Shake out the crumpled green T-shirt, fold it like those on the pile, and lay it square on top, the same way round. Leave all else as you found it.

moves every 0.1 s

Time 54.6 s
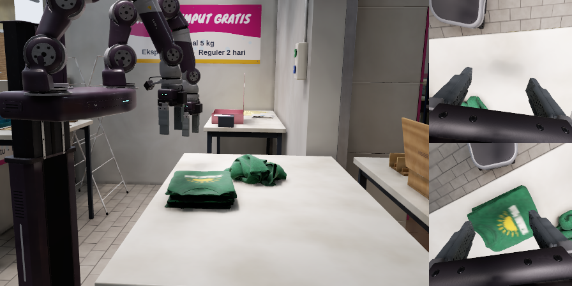C511 R469550559501600500533500594094e432435549 L477568652499600499532501595094e455445642

R499499499 L499499499
B501504503
B505514512
B510528524
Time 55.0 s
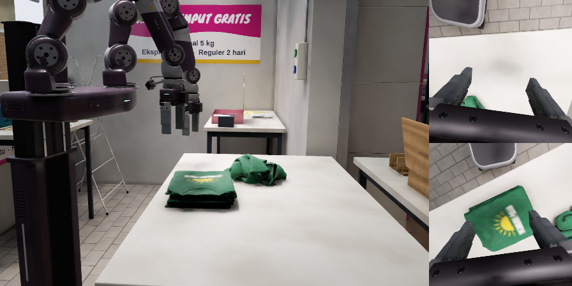C511 R470550561501600501532499595094e434435551 L477568654499600500531500595094e455445645

B515541535
B517551542
B519556547
B519558549
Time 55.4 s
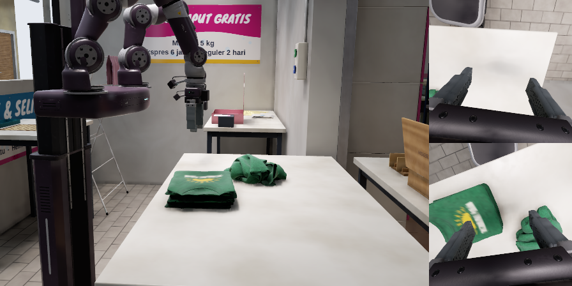C511 R488550594500600500519500598094e450435574 L482569687499600499518501598094e461445670

R497499499 B518555546
B516547540
B513536531
B508524521
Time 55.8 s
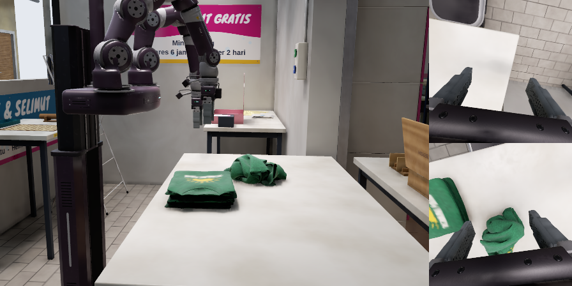C511 R498550620500600500508500600094e463435598 L482569712499600499507501600094e462445695

hold
hold
hold
hold
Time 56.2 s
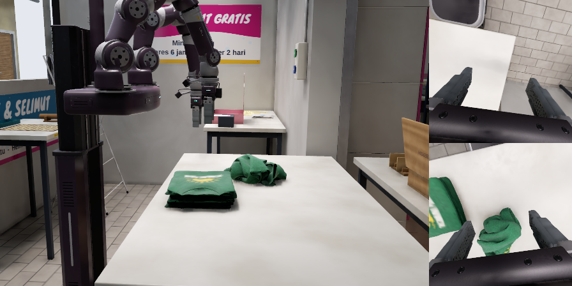C511 R497550621501600501507499600094e464435602 L481568712499600500506501600094e462445698

hold
hold
hold
hold
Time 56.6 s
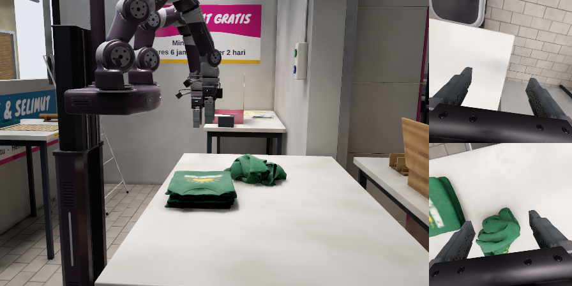C511 R498550622500600500507500600094e464435602 L482569714499600499506501600094e462445698

hold
hold
R500500499500499500500
R502501499500496500500
